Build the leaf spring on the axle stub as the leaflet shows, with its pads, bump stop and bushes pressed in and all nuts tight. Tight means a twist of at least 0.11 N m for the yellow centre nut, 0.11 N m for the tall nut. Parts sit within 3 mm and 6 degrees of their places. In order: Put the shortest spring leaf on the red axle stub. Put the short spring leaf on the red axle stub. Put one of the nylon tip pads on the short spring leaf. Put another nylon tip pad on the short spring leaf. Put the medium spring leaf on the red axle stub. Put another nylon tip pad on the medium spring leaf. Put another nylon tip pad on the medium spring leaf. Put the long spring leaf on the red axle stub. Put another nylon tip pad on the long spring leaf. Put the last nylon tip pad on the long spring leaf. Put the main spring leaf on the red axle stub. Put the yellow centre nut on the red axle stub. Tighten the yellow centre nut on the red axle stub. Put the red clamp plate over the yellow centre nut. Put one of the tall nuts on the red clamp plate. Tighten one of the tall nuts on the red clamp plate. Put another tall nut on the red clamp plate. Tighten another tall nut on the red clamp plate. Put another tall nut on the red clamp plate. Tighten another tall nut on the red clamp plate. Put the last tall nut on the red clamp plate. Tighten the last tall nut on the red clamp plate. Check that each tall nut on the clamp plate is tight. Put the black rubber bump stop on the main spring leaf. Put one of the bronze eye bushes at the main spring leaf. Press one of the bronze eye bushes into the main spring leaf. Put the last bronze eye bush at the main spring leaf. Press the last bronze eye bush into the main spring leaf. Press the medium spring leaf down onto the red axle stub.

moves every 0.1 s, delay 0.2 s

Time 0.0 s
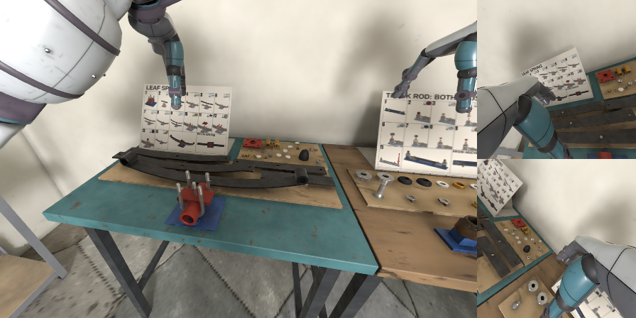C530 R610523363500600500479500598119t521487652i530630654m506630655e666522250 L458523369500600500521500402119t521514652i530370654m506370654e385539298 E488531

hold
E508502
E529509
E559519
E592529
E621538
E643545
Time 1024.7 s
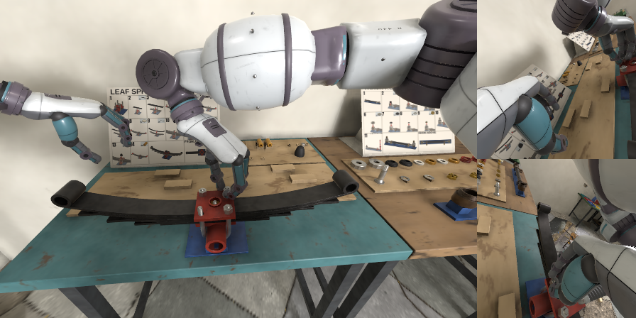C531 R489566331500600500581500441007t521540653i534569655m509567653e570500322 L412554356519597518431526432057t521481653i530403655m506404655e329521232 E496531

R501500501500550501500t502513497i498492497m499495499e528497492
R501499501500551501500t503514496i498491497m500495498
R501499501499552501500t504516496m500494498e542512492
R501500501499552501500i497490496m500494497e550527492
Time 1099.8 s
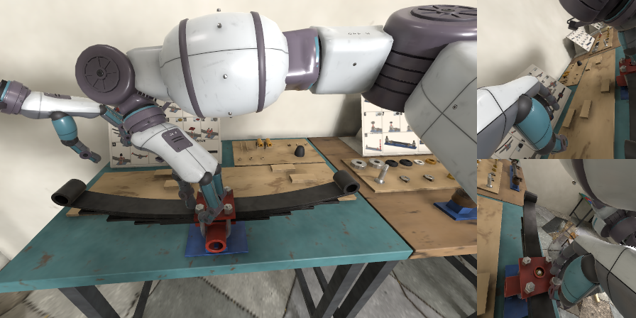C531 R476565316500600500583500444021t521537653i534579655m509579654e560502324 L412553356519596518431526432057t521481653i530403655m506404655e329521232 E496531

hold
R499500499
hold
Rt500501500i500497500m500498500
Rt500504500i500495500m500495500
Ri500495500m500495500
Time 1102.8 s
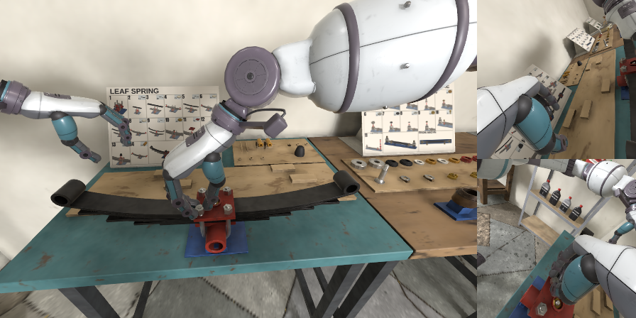C531 R476566316501600499401501486006t519542652i534571655m509566653e608489302 L412553356519596518431526432057t521481653i530403655m506404655e329521232 E496531

R500500496501525500500e499480486
R501500496500524500500e502495494
R500500496500525500500e501498498
R499500496501527500500e497498500
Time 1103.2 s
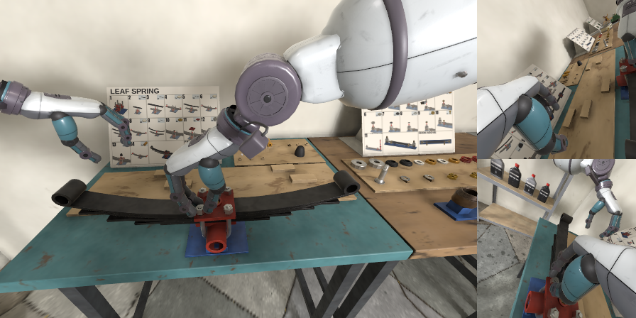C531 R476565316500600499404501527006t519542652i534571655m509567653e608474292 L412554356519596518431526432057t521481653i530403655m506404655e329521232 E496531

R499500496501528500500e496503506
R499500496500529500500e494511513
R499500496500533500500e488519522
R498501497500540499500e478526532
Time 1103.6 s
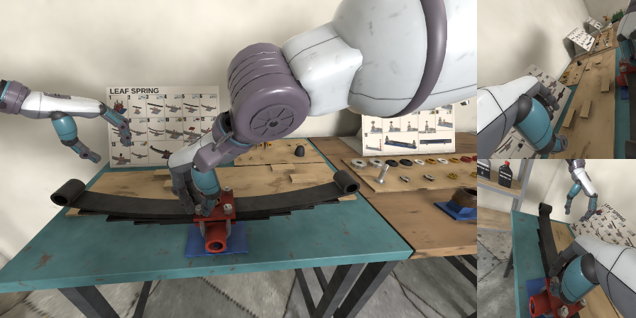C531 R476565316500600499422500562006t520543652i534571655m509567654e607474293 L412553356519597518431526432057t521481653i530403655m506404655e329522232 E496531

R498500497500546499500t506514496i497489496e465531539
R497500497501548499500e454528539
R497500497501549499500e444512531
R497500497500550499500
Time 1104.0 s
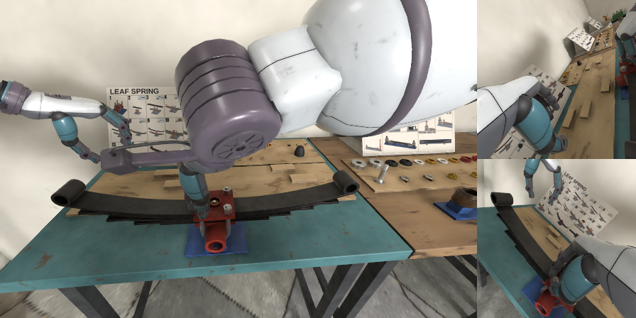C531 R476565316499600499470501595006t520543652i534572655m509567654e600484304 L412553356518597518431526432057t521481653i530403655m506404655e328521232 E496531

R497500498500550498500e437484512
R497500499500550498500e441481506
R497500499500550498500e446479500
R498500499500550498500e453484499
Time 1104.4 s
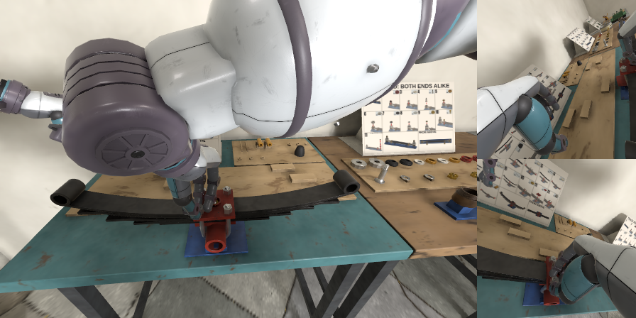C531 R476565316499600499541501591006t521543652i534572655m509566653e578485314 L412553356518597518431526432057t521481653i530403655m506404655e329522232 E496531

R498500500500545498500
R498500500500526499500
R499500500500509499500
hold
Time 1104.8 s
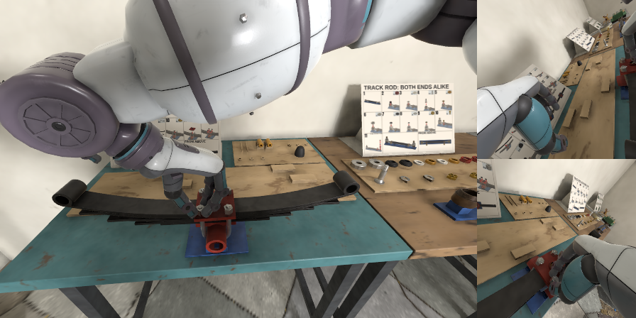C531 R476566316499600500588500547006t522543652i534573655m509566653e560480314 L412554356519597518431526432057t521481653i530403655m506404655e329521232 E496531

Rt503514496m500498499
Rt502509497i498490496m500500501
Ri498490497m500499500
Rt501504499i499496499m500499500
Rt500501500i500500501m500500499
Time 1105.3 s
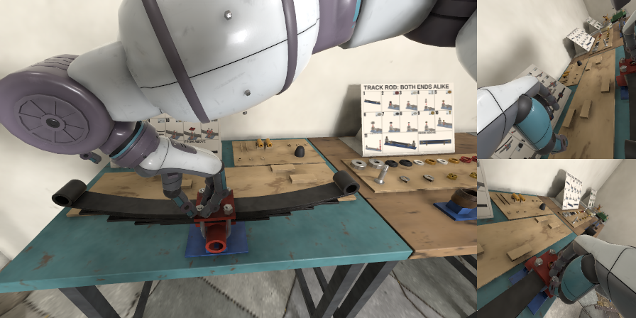C531 R476566316500600500590500544006t522542652i534573655m509566654e558480314 L412554356519597518431526432057t521481653i530403655m506404655e329522232 E496531

Rt500499500i500501500
Rm500501500
Rt500499500i500500499m500501500
Rt500498500i500501499m500502500
Rt500494500i499506499m500508500
Ri499506499m500513500
Ri500504500m500513501
Rt500500501i501501500m500506501
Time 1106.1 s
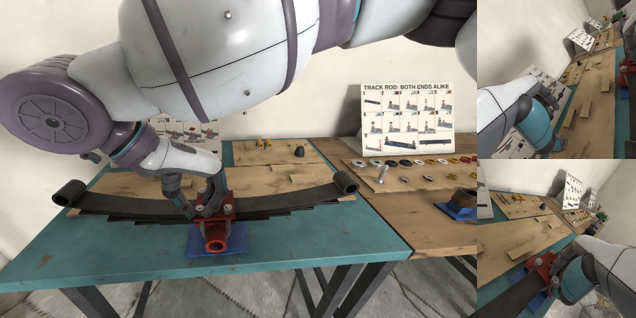C531 R476566316500600500590500544013t522539653i534576655m509570653e558480314 L412554356519597518431526432057t521481653i530403655m506404655e329522232 E496531

Rm500500501
R500500500500499500500
R500499501500484500500
R500499501500463501500e526501498
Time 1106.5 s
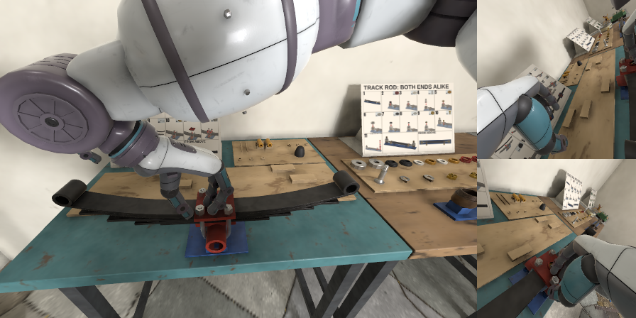C531 R476566316500600500590500544023t522536653i534579654m509581654e558480314 L412554356519596518431526432057t521481653i530403655m506404655e329522232 E496531

R501499500500449501500
R502499499500445500500e550509496
R501499499500444500500
R500500500500444501500e565523493
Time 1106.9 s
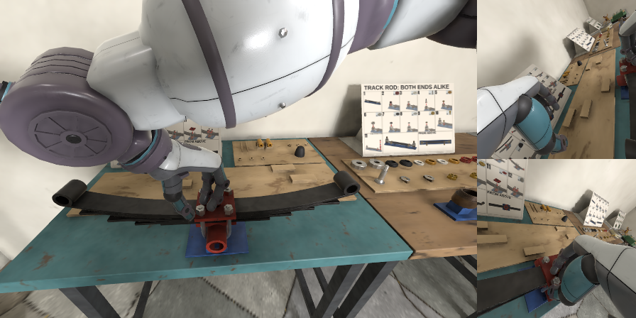C531 R476565316500600500562500579022t522536654i534579654m509579654e567481314 L412554356519596518431526432057t521481653i530403655m506404655e329522232 E496531

R501500500500446502500
R502500500500448502500e566533488
R502500500500451502500
R501499500500454502500e550532487
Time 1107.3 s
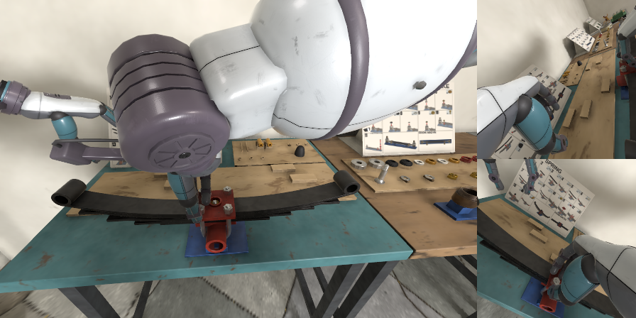C531 R476565316501600500487501599022t522536654i534579654m509579654e591489311 L412553356519596519431526432057t521481653i530403655m506404655e329522232 E496531

R501500500499456502500
R501500500499459501500
R501500500499462501500e521526496
R500501500499463501500
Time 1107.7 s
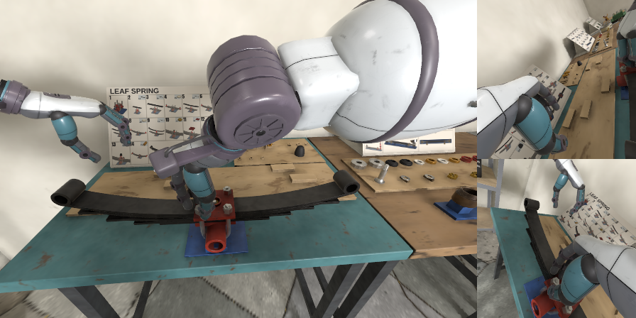C531 R476564316501600500427501569022t522536654i534579654m509579654e610501306 L412553356519596519431526432057t521481653i530403655m506404655e329521232 E496531

R500501501499463501500
R500500501499463501500e499527508
R500500501498463501500 Le500499500
R499500500498460500500
